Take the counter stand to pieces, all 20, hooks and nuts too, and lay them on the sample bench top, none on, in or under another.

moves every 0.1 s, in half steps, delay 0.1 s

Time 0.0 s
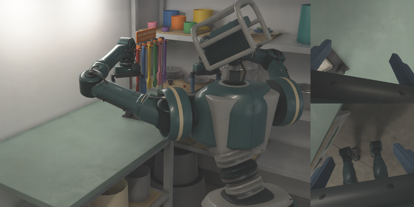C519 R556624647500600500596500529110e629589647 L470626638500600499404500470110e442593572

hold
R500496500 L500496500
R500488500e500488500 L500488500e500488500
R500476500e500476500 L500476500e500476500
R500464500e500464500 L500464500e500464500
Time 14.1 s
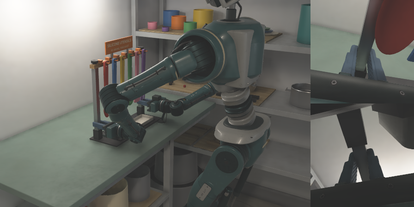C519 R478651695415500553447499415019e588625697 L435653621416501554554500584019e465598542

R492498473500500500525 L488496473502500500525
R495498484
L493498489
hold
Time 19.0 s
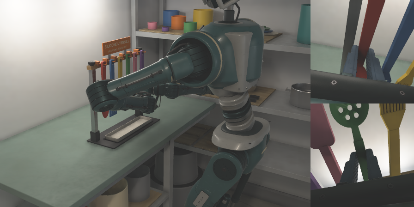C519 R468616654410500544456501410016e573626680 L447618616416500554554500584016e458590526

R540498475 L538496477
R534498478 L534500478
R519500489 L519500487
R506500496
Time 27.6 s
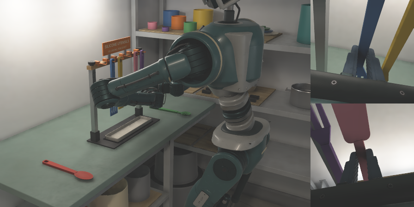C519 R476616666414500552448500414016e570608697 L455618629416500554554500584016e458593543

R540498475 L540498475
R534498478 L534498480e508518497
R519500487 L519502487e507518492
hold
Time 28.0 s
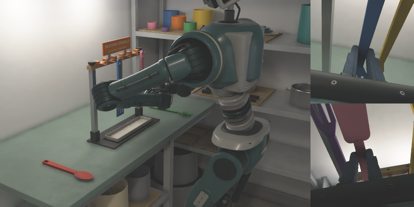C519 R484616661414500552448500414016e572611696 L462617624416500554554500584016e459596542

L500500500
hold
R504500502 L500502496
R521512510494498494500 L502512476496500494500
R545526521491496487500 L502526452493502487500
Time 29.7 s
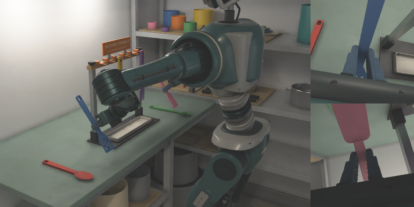C519 R511639704436567538448498415016e613577710 L440641581437567541554500584016e469571492

R499542564479502464500 L464534473476500466500
R498544558479502464500 L468538478478498466500e478482526
R498544552478504466500 L471542480478498466500e471482538
R499544546478504466500 L473542482476498466500
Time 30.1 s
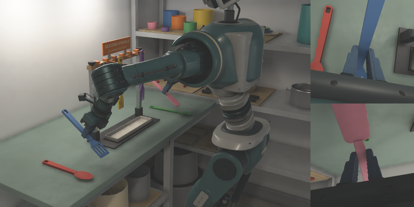C519 R511648718455585527446499416016e606576712 L432648575456585528554500584016e467567494

R497542540479502464500 L477544484476498466500
R497542534479502464500 L481544487478498466500
R496540530480502466500 L485546489480498466500
R496540526480502468500 L487546489480498468500
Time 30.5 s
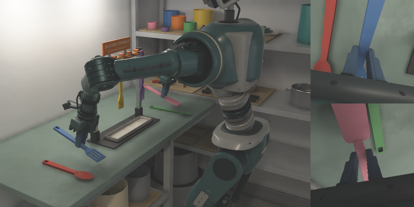C519 R510657727479597514444499417016e592578713 L427657572478597513553500585016e461565504

R495538520482502473500 L488544493482498473500
R497538516486502479500 L492544495488500477500
R497538510493502487500 L496540498493500487500
R500536504498500496500 L498536498
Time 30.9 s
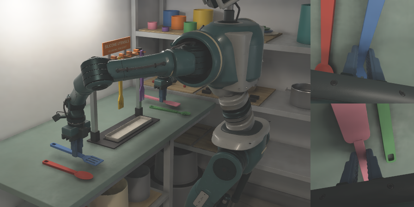C519 R509665732498600501443499418016e577583710 L425667571498600501552500585016e456569515

R500528500 L500526498
R502516500502500500515 L502518500500500500515
R500506500 L500508500
R500504500500500500500
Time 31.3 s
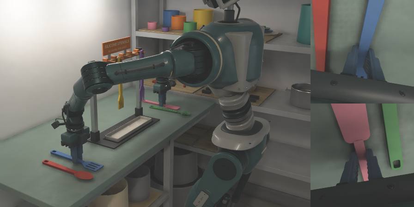C519 R509671732500600500443500418022e574587709 L425673570500600500552500585025e455573519

hold
hold
hold
R500482500e504484506 L500482500
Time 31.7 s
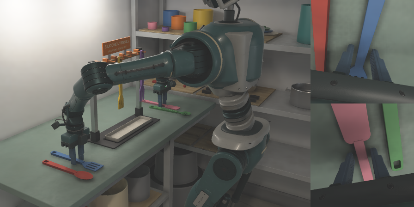C519 R509671732500600500443500418031e574587709 L425673570500600500552500585031e456573519

R500468498502500502500 L502466502
R499470492506500506500 L507470511505500508500e501478488
R499486482511498513500 L516486521509502515500
R496480474515498519500 L526480532512504521500
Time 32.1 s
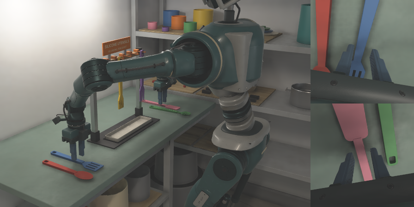C519 R509666731497600503443501418031e577583710 L426668572496600502552500585031e456570517

R495464464518498525505 L531464540516504527505
R493454455522498530500 L537454547520502532500
R494454449522498532500 L542454549522502532500
R490454447522498532500 L544452555522504532500
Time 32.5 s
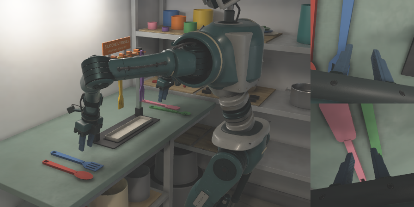C519 R508659723479596517444502417031e588580713 L433661580477596514554501584036e457567512

R490452443522498534500 L546452558522504534500
R492452439524496534500 L546452560524504534500
R493452437524496534500 L548452562524502534500
R491450437522498534500 L547450566524502534500
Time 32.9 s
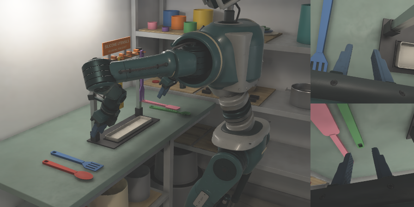C519 R507649711457585531445502416036e598578713 L442651592456585529557501582036e458568510

R488450439522498534500 L547452568524504534500
R488452439522496534500 L545452566524504532500
R487452437521496536500 L543452565524502532500e485528567
R486452439521498536500 L541454567524502532500
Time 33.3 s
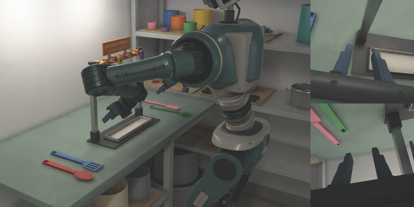C519 R505639697438566541446502416036e601581712 L452641606439566543558501582036e456574518

R482454443521498536500 L541454567524502534500
R478454444519498536500 L539456563524502532500
R476454448519498536500 L538456561526502532500
R473458454521498536500 L534458557526502532500
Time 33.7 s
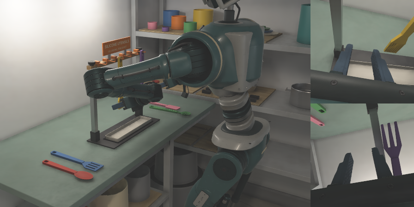C519 R501629685423542548447501415036e597588710 L460631619427542553559500581036e454581534

R469460458521498536500e453538486 L534460555524502532500
R469464464520498534500 L530464550522502532500
R468466470520498532500 L525468546522502530500e516528555
R474474476516498527500 L517474537518502525500e518534533
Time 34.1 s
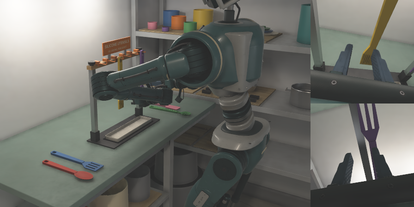C519 R495621677416515551448500415036e588596707 L467623630421515559560500580036e456588550

R477480482512498521500 L512478529515502519500e517534515
R487488491507500513500 L507488517509502511500e510522505
L504496506
R500500500 L500500500500500502500
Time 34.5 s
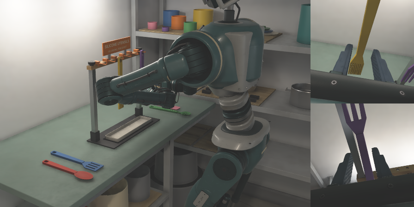C519 R491618674414500552448500414036e582600704 L469619636421500561561500579036e460594554

hold
L500500500
R498500502 L498500502
R487500507 L487500511
R475502516500498500500 L472500520
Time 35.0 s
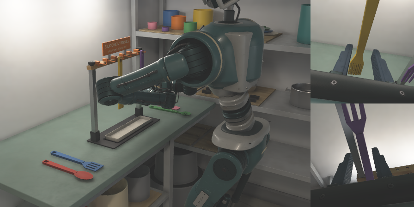C519 R491618674414500552448500414036e582601704 L469619636421500561561500579036e460594555

R466502520 L464498525
R466502522 L464498525
R475500514 L474498520
R485500509500500500464 L483500513500500500464
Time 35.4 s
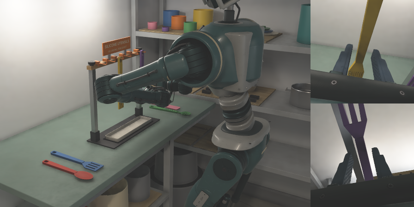C519 R485618678414500551449500414036e580600705 L463619640421500561561500579036e459593555

R492500503
L498500502
L500500502
R500498500
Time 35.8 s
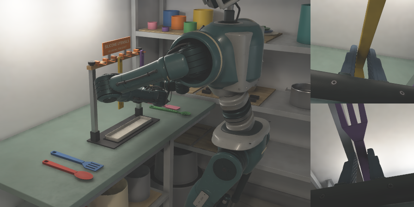C519 R483618679414500551449500414017e579599705 L460619642421500561561500579018e459592555

R504492498 L504494498
R510488495 L511488493
R525488486 L523488484
R536494477 L536494477
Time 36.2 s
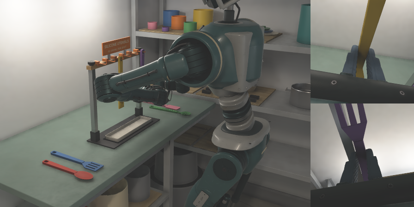C519 R484616678414500551449500414016e580599705 L462618641421500561561500579017e459592554

R538498475 L540498475
R534500480 L534500480e504506506
R521500490 L519500489
L506498496
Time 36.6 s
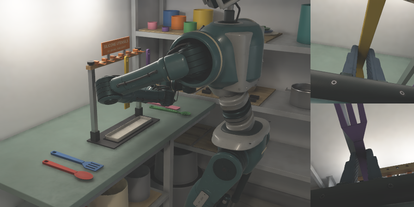C519 R491616674414500551449500414016e583600705 L469617637421500561561500579017e459594555

hold
L500500500
R504500500 L500502496500500498500
R523508510494500496500 L502512476496500494500
R545520519489500489500 L502524450491500487500
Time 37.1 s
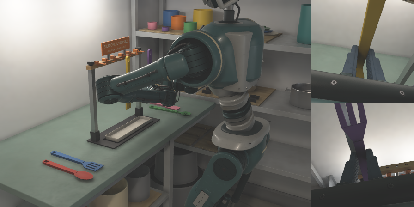C519 R492616674414500551449500414016e583600705 L469617636421500561561500579017e459594555

R562530535485498483500e571458521 L496538421488500479500
R567538545482498479500 L485548403484498475500
R556544556480500472500 L471552398482498471500
R544548561478500468500 L459552399478498468500e495454377
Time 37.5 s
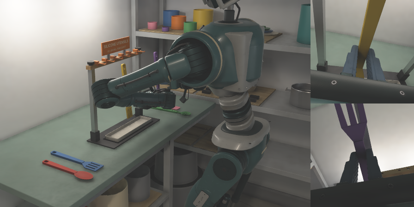C519 R503622680414514550450497414016e597593708 L468624622422516560561499580017e458593541

R533546567478498466500 L449550404478498466500e503438376
R529546568479498464500 L445550408478496466500
R525544566481500464500 L444544418478498466500
R523542564481500464500 L445536430476498466500
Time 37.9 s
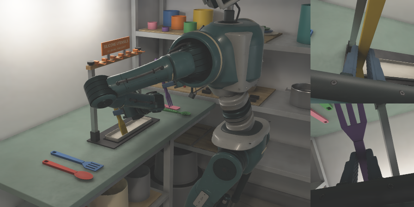C519 R511632694421542544449495414016e611580710 L459635601428543554559497581017e458582515

R521542564481500464500 L444532444474498466500
R521542564481500464500 L445532458474500468500
R524542560481502464500 L446530470476500468500
R526542556481502464500 L449532478476498468500
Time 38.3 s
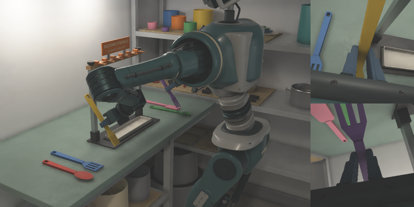C519 R515640707434566537448497414016e616574709 L447642589440567544557497582017e464571500

R530542552479502462500 L453532486476498468500
R533542549479502464500 L456536495476498468500
R535540545479502464500 L460536499476498466500e475486546
R535540543479500464500 L466538501476498466500e472492556
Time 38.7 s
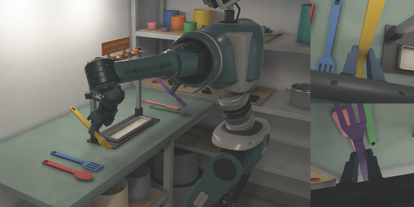C519 R521649718454585527446497416016e615572710 L437649586458585530556498583017e461566503

R535538539479500464500 L469540506476498466500e471494564
R536540535481502464500 L471542506476496468500e472500574
R534538531481502464500 L475544506476496468500e476510574
R532538526480502466500e451506508 L479544507478498470500
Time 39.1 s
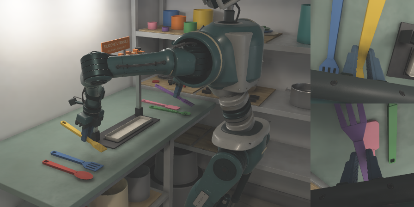C519 R528657727477596513445499416016e609572712 L430658587479597514554499584017e456565516

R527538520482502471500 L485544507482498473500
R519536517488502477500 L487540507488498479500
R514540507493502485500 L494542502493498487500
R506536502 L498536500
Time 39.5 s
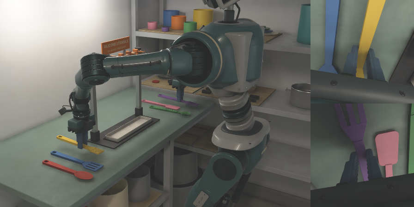C519 R534666732499600501444500417016e597576713 L426668588500600500552500585017e453571532

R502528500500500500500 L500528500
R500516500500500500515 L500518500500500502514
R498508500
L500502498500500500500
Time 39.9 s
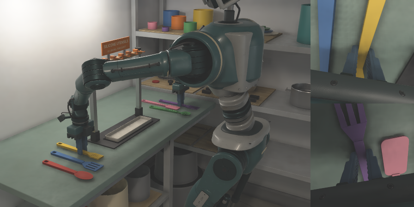C519 R534671732500600500444500417017e596577713 L426673588500600500552500586019e453574533

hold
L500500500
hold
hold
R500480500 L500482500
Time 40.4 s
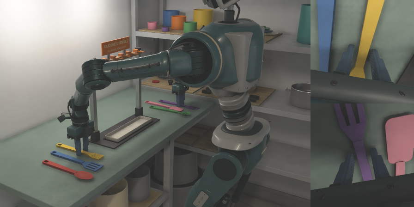C519 R534671732500600500444500417031e595578713 L426673588500600500552500586031e453574533

R498464498500502502500 L500464500
R483462483497508508500 L500456500
R467468463493516514500 L502464500
R450456444491524517500 L500468500
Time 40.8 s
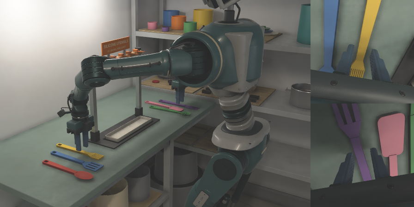C519 R532665730497600499441497420031e598576713 L426666588500600500552500586031e453571531

R441438431488528521539 L500472500500500500495
R437428425488530525500e514478501 L500474500
R435428423488530527500 L500478500
R438432421490530525500 L498480500
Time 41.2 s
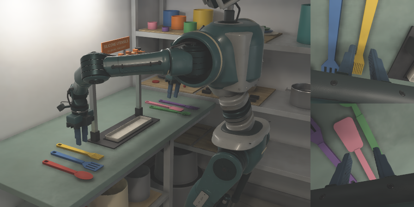C519 R520652715480598493428480434045e601573713 L426661588500600500552500585026e453568529

R438434421490530525500 L498482500
R440434419492528527500 L500484500
R440436417492528529500 L500486500
R444438414494528530500 L500486500
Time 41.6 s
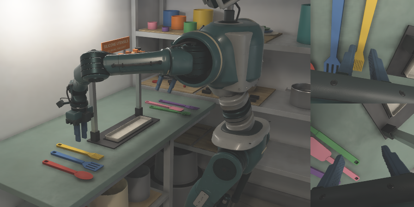C519 R507638699460592493421462451070e602571713 L426657588500600500552500586026e453566528

R446440412494530528500e474496504 L500486500
R448440410496530530500 L500486500
R450442410496528530500 L500486500e500486498
R455444406498528530500 L500486500
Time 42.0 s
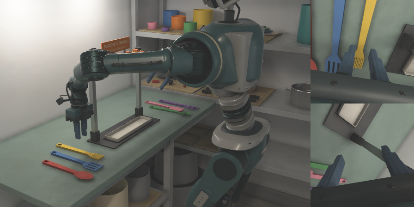C519 R497626680442581500423445469070e596570714 L426654588500600500552500586026e453565527

R457446407500528530500 L502488500
R461446403500528532500 L500488500
R463444405500526532500 L500488500
R469440405500526532500 L500488500
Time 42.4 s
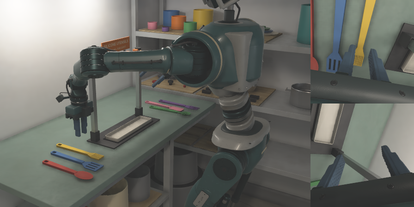C519 R488614660427567513432429483070e579576712 L426651588500600500552500586026e453563527

R473434408501526534500 L500490500
R476426418501524534500e372512436 L500490500
R477420436501522534500e391496434 L500490498
R473412462501520536500e418484444 L500490500
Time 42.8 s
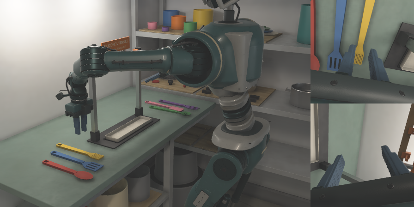C519 R483600642417548526448415493070e552581701 L426649588500600500552500586026e453562526

R467410484501520536500e441476460 L500490500
R460414505501518536500 L500490500
R454418519501518536500 L500490500
R454430529501518536500 L502494500
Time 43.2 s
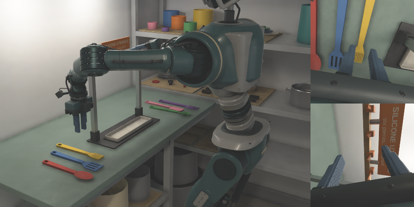C519 R474580640411523540475403499070e538575692 L426647588500600500552500586026e453561525

R455444533501516536500 L502494500
R459468533502514532500
R466486530500512526500 L500496500
R481498517501508516500 L500498500
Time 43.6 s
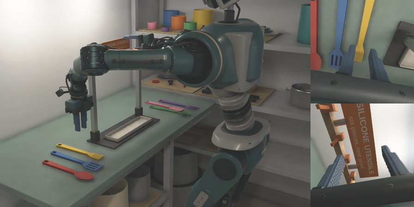C519 R467572646413504549495400500070e537574691 L426646588500600500552500586026e454560525

R494500506
hold
hold
R485502509
